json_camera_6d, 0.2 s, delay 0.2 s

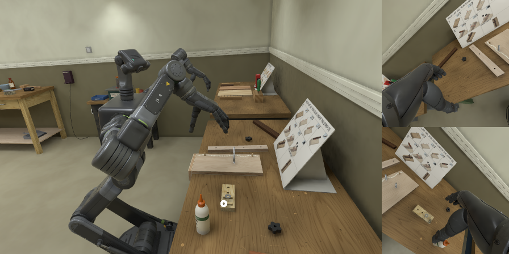R 59 6 807, 7 93 36, 100 -5 -7, 96, tips 15 -11 123, 21 105 124, 4 106 125, -12 105 122, -28 100 105. L 50 -221 1378, 7 93 36, -100 5 6, 85, tips 15 3 125, 21 -96 126, 4 -97 125, -12 -96 122, -28 -97 106. Base. Camera 1466, -7 -93 -37
{"right": {"position": [0.059, 0.006, 0.807], "rotation": [0.048, -0.368, 0.928, 0.996, -0.049, -0.071], "gripper": 0.096, "thumb": [0.015, -0.011, 0.123], "index": [0.021, 0.105, 0.124], "middle": [0.004, 0.106, 0.125], "ring": [-0.012, 0.105, 0.122], "little": [-0.028, 0.100, 0.105]}, "left": {"position": [0.050, -0.221, 1.378], "rotation": [-0.041, 0.368, -0.929, -0.997, 0.053, 0.065], "gripper": 0.085, "thumb": [0.015, 0.003, 0.125], "index": [0.021, -0.096, 0.126], "middle": [0.004, -0.097, 0.125], "ring": [-0.012, -0.096, 0.122], "little": [-0.028, -0.097, 0.106]}, "base": [0.000, 0.000, 0.000]}

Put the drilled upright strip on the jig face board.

{"right": {"position": [0.084, 0.012, 0.864], "rotation": [-0.143, -0.351, 0.925, 0.987, -0.119, 0.108], "gripper": 0.068, "thumb": [0.015, 0.004, 0.124], "index": [0.021, 0.087, 0.126], "middle": [0.004, 0.086, 0.125], "ring": [-0.012, 0.086, 0.122], "little": [-0.027, 0.089, 0.109]}, "left": {"position": [0.050, -0.221, 1.378], "rotation": [-0.041, 0.368, -0.929, -0.997, 0.053, 0.065], "gripper": 0.084, "thumb": [0.015, 0.003, 0.125], "index": [0.021, -0.097, 0.126], "middle": [0.004, -0.096, 0.126], "ring": [-0.012, -0.097, 0.122], "little": [-0.028, -0.097, 0.106]}, "base": [0.000, 0.000, 0.000]}
